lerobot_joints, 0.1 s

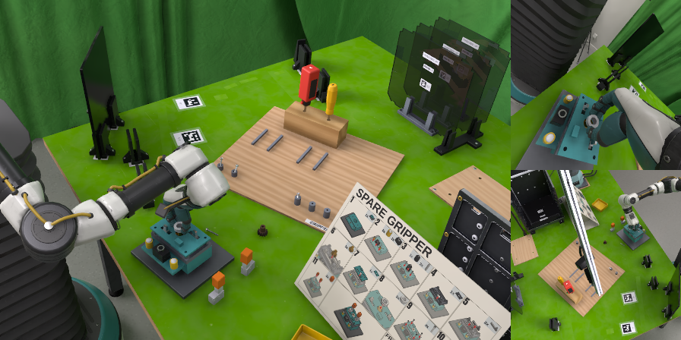R joints 5 58 95 95 -93 -83, 354 -415 119, 0 0 -100, -1 100 0, 19, tips 15 29 124, 24 63 126, 7 62 125, -10 43 56, -22 42 51. Torso joints 374. Base. Camera -92 -1220 1088, 48 58 -66, 78 -62 3
{"j1.pos": 5.4, "j2.pos": 58.1, "j3.pos": 94.8, "j4.pos": 95.3, "j5.pos": -93.2, "j6.pos": -83.3, "grip.pos": 20, "thumb_x.pos": 15.0, "thumb_y.pos": 29.0, "thumb_z.pos": 124.2, "index_x.pos": 23.6, "index_y.pos": 63.4, "index_z.pos": 125.7, "middle_x.pos": 6.5, "middle_y.pos": 62.2, "middle_z.pos": 124.8, "ring_x.pos": -9.8, "ring_y.pos": 43.3, "ring_z.pos": 55.5, "little_x.pos": -22.0, "little_y.pos": 41.8, "little_z.pos": 50.9, "t1.pos": 374.3, "forward.pos": 0.0, "left.pos": 0.0, "turn_left.pos": 0.0}

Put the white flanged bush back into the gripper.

{"j1.pos": 5.5, "j2.pos": 57.8, "j3.pos": 94.5, "j4.pos": 94.9, "j5.pos": -93.4, "j6.pos": -83.5, "grip.pos": 5, "thumb_x.pos": 15.7, "thumb_y.pos": 39.5, "thumb_z.pos": 121.4, "index_x.pos": 22.5, "index_y.pos": 56.5, "index_z.pos": 123.9, "middle_x.pos": 6.4, "middle_y.pos": 58.2, "middle_z.pos": 123.2, "ring_x.pos": -9.9, "ring_y.pos": 43.5, "ring_z.pos": 55.3, "little_x.pos": -21.6, "little_y.pos": 41.6, "little_z.pos": 51.4, "t1.pos": 374.3, "forward.pos": 0.1, "left.pos": -0.1, "turn_left.pos": 0.0}
